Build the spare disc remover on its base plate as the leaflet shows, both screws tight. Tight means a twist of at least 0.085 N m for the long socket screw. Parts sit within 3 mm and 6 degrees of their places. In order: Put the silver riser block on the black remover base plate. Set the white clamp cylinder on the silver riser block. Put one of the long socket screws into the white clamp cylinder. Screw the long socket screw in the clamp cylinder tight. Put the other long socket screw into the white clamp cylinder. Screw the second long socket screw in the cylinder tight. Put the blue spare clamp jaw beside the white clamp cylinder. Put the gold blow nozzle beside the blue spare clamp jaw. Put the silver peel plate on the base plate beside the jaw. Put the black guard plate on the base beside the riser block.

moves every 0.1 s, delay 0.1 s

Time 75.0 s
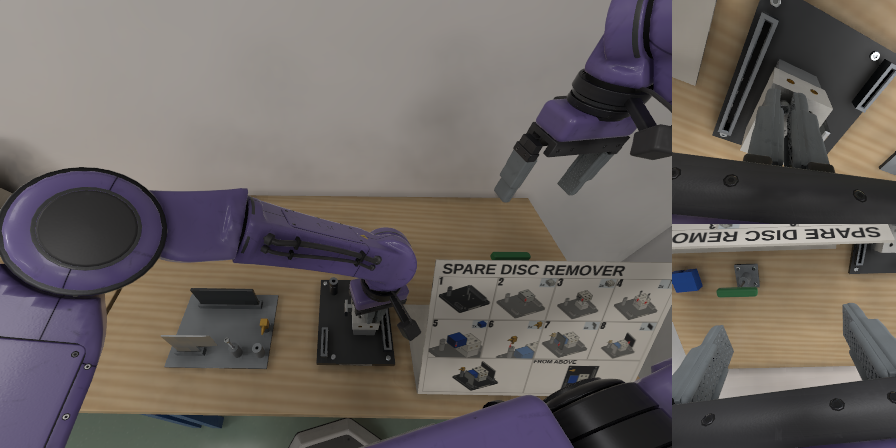C549 R575577328498600501401499484094e627563278 L520647310498600502403499475009e453548286

L500501500500543500500
L500501500500560499500e482524512
L500501500500565499500
L500501500499566500500e484526510
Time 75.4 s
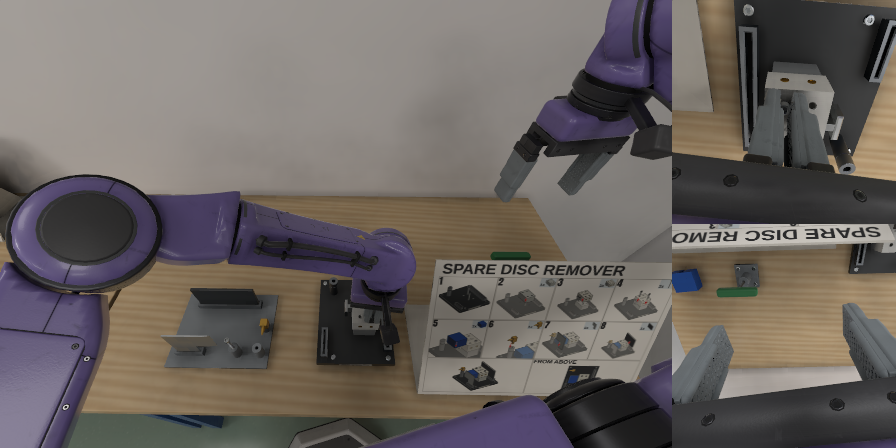C549 R575577328498600501401499484094e627563277 L520646310500600502405499531009e448554289

L500501500500566500500
L500501500500566500500e486527508
L500501500500566500500
L500501500499566500500e490528506
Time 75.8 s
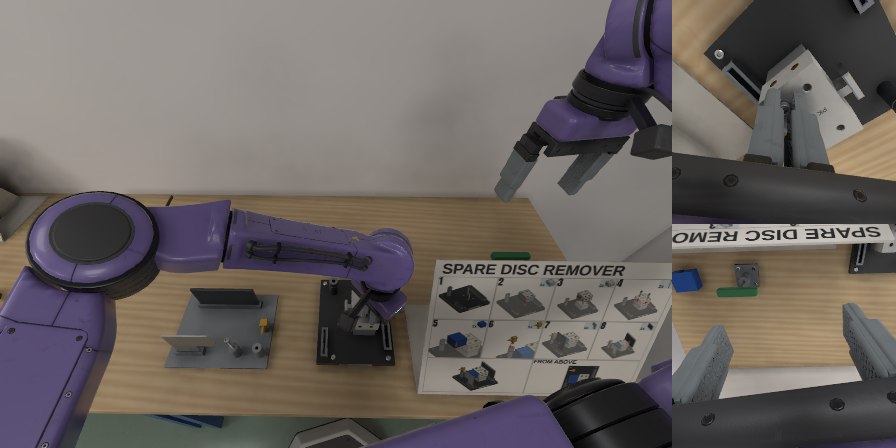C549 R575577328498600501401499484094e627563278 L520647310501600502445499584009e445560291

L500501500499566500500
L500501500500565500500e492526504
L500501500500565500500
L500500500500565500500e492525502
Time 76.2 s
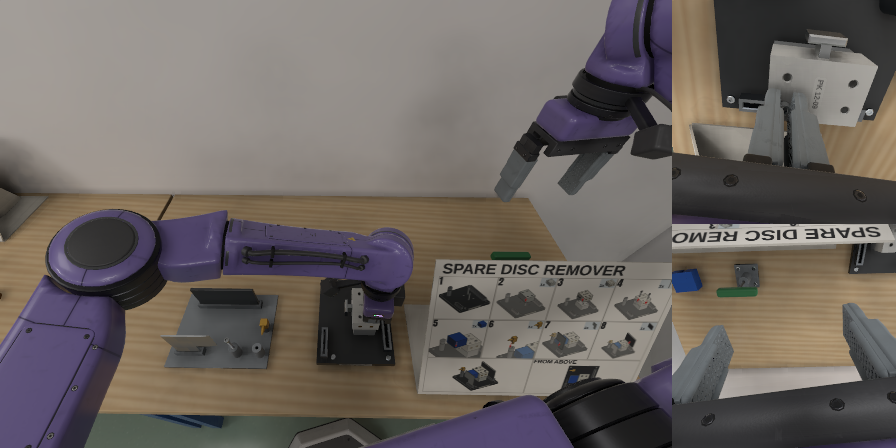C549 R575577328498600501401499484094e627563278 L520647311501600500528499596009e441570293

L500500500500566500500
L500500500500566500500e494525502
L500500500500566500500
L500500500500565500500e495526499
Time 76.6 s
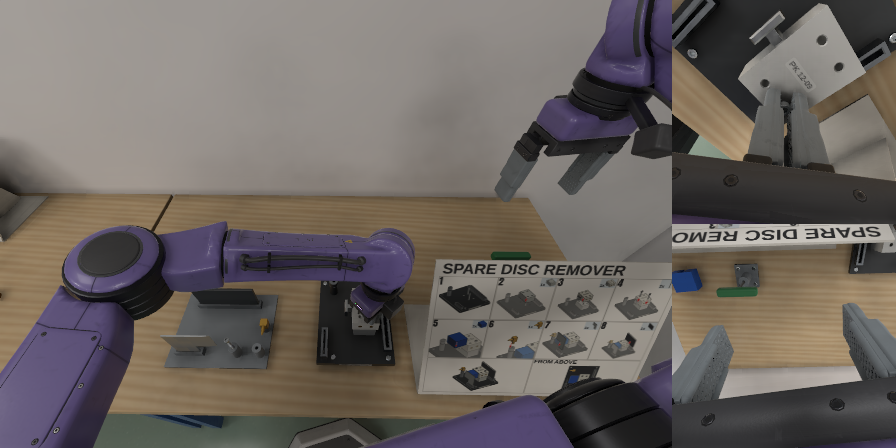C549 R575576328498600501401499484094e627562277 L521646310501600499587500549009e439578293

L500500500499565500500
L500499500499565500500e497524498
L500499500500562500500
L500499500500544499500
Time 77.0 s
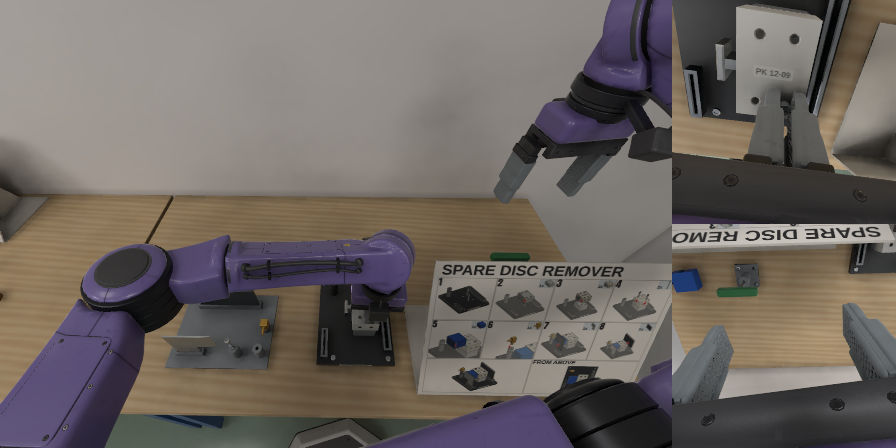C549 R575577328498600501401499484094e627563278 L521647310499600498597500476009e438586293

L500499500500523499500
hold
L500499500500501500500
hold
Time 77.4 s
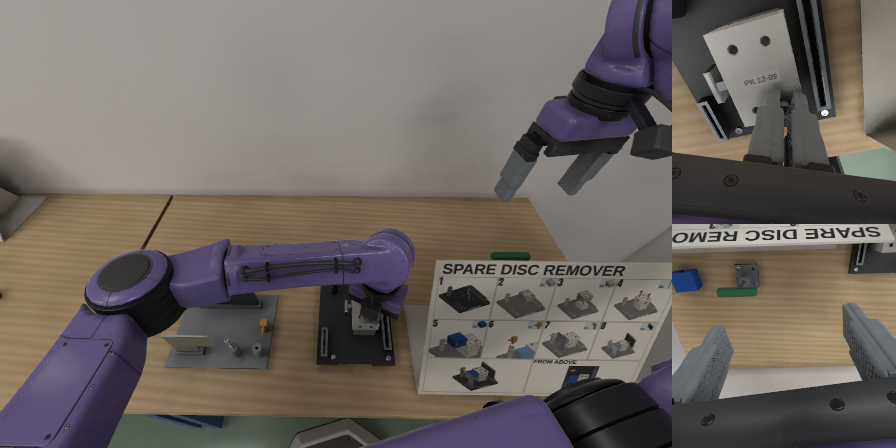C549 R575577328498600501401499484094e627563278 L521647310500600498590499457009e438587292

L500499500500500500509
hold
L499500499500496500500
L499501500500478500500e501495501
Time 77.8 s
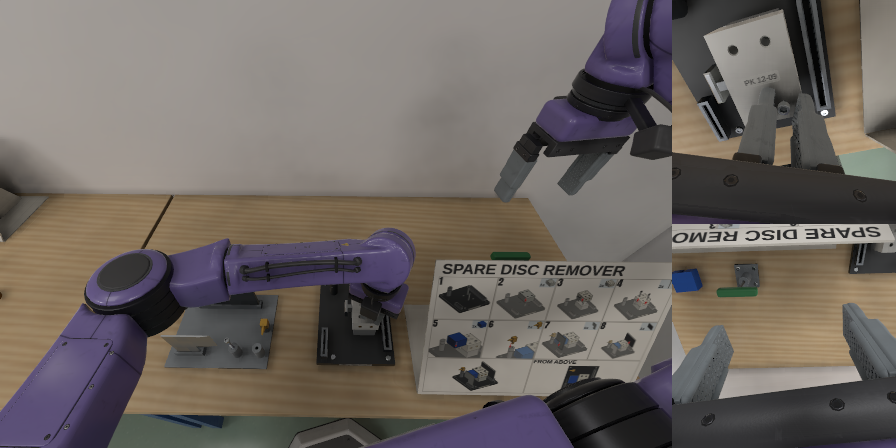C549 R575577328498600501401499484094e627563278 L521646310500600498590499457018e438587292

L499501500500458500500
L500501500500442500500e500484501
L500500500500436500500
L500500499500435500500e502481501
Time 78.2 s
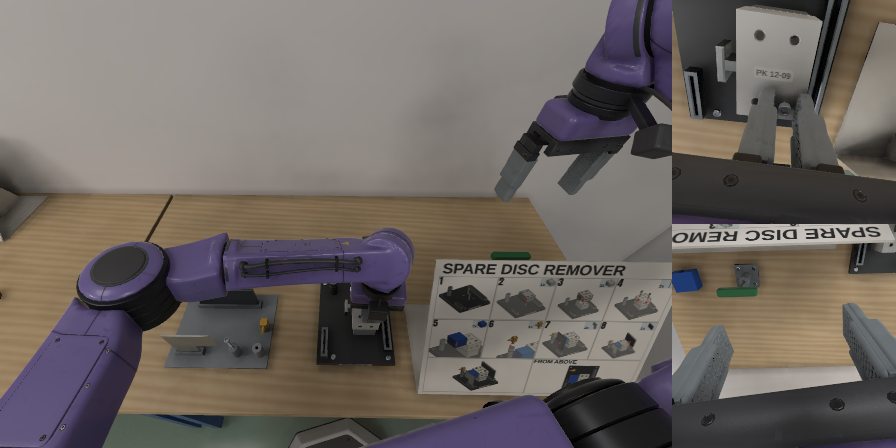C549 R575577328498600501401499484094e627563277 L521647310501600498600499503018e438584293

L500500499500435500500
L500500499500435500500e503479500
L500499499500435500500e506479500
L500500500500435500500
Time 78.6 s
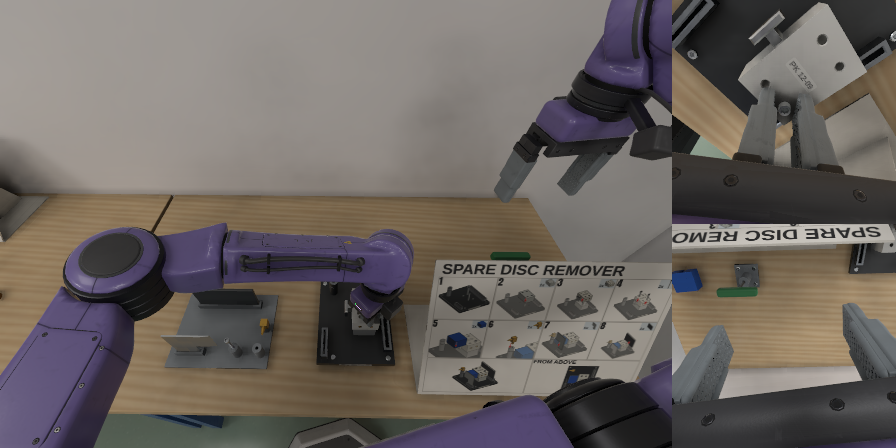C549 R575577328498600501401499484094e627563277 L520647310502600499563499578018e440575293

L500500500500435500500e506477498
L499500501500434500500e507479498
L500500501500434500500
L500499501500435500500e508477496
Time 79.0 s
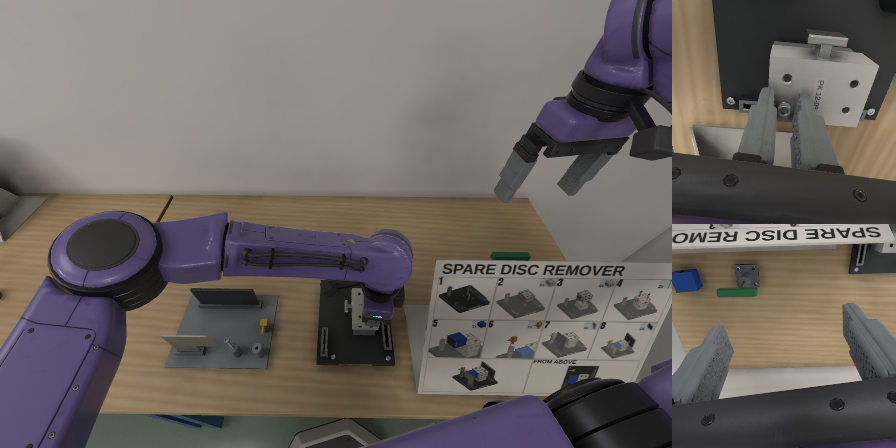C549 R575577328498600501401499484094e627563278 L520647311501600501491499600018e442568292

L500500500500435500500
L500499499500435500500e510477494
L500499499500435500500
L500499499500435500500e511476492
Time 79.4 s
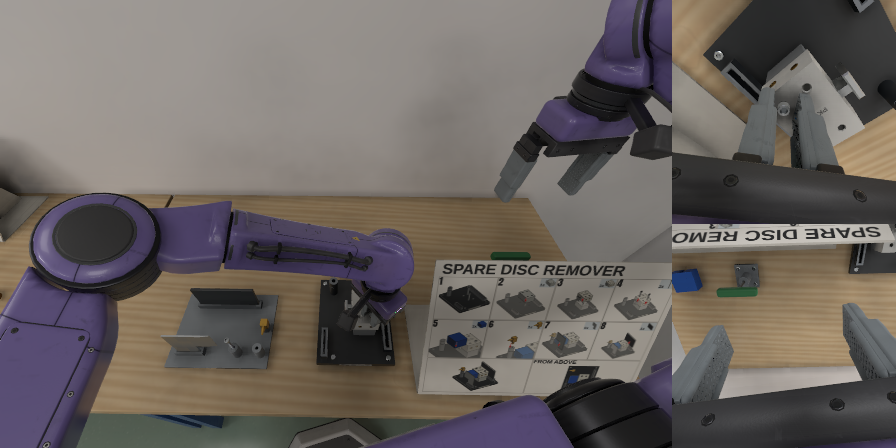C549 R575577328498600501401499484094e627563278 L520647310500600502425499566018e446559290

L499499499500435500500
L499500499500435500500e513478491
L500500500500438500500
L500500500500456500500
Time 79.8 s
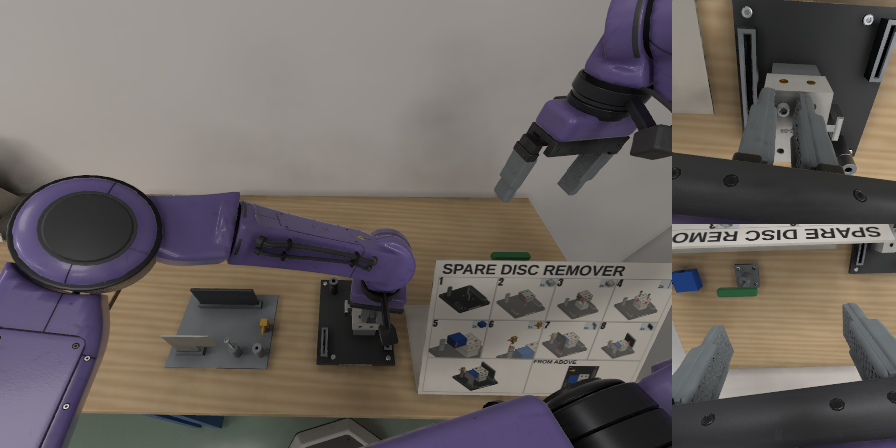C549 R575577328498600501401499484094e627563278 L519647310499600502400499505018e449552288

hold
L500499500500493500500
L500499500500499500496
hold
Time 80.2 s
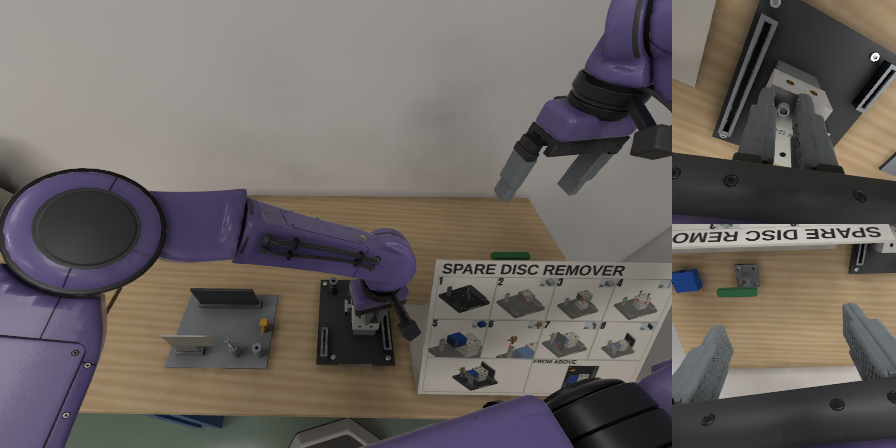C549 R575577328498600501401499484094e627563278 L520647310498600501403499475014e452549286

L500500500500500500496
hold
L499500500500500500497
hold
